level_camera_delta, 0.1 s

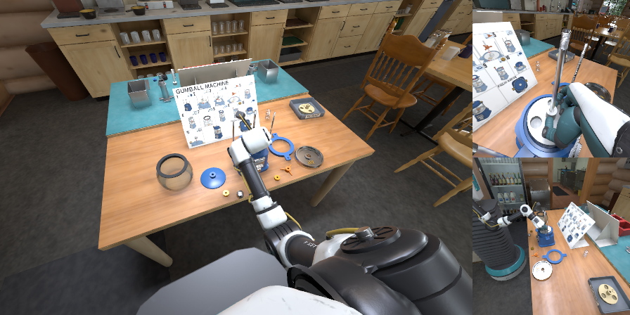R 79 561 563, -32 86 40, 76 -2 65, 8, tips 18 30 107, 18 61 108, 7 45 63, -10 43 56, -22 42 51. Base. Head -25 48. Camera 711, 1 77 64, 100 -2 0

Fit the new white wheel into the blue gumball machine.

R500514499500500500492t500504497i502492496m500500500r500500500l501499501 E501500
